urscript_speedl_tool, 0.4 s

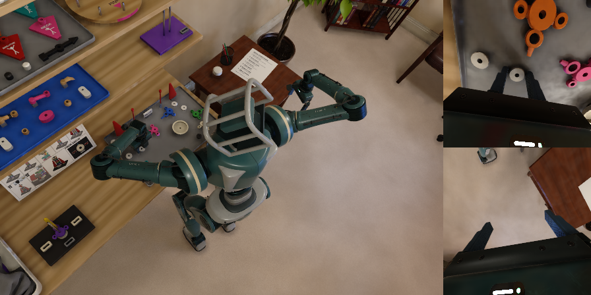R 583 1327 980, 0 100 0, -40 0 92, 110. L -190 1535 762, 0 100 0, 66 0 75, 38. Base. Camera 1553, 13 88 46, 99 -15 0

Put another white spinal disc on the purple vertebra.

speedl(in_tool([0.000, 0.000, 0.000, 0.00, 0.00, 0.00]), a=5) # right
rq_move(0) # right
speedl(in_tool([0.000, 0.000, -0.007, 0.00, 0.00, 0.00]), a=5) # left
rq_move(254) # left
set_base([0.000, 0.000, 0.000])
